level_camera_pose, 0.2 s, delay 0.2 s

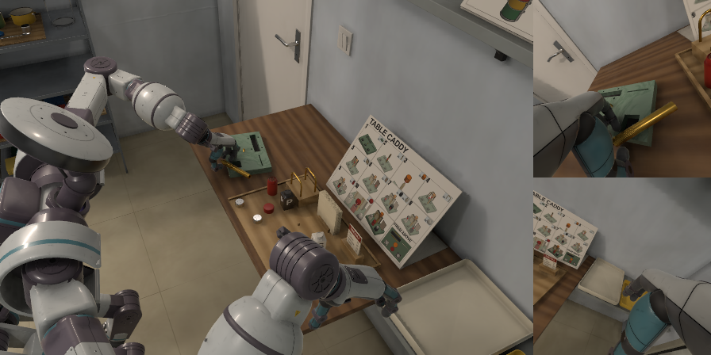R 162 785 476, 0 100 0, 96 0 28, 119, tips 21 -13 152, 30 130 154, 6 130 155. L -156 1098 1289, 0 100 0, -64 0 -77, 18, tips 24 -31 134, 25 -86 134, 8 -54 93. Camera 1122, 0 67 74, 100 0 0
R541696369500600500596500528119t500500500i500500500m500500500 L461774572500600500436500423018t500500500i500500500m500500500

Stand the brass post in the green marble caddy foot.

L461774572500600500436500423013t500495499i500505501
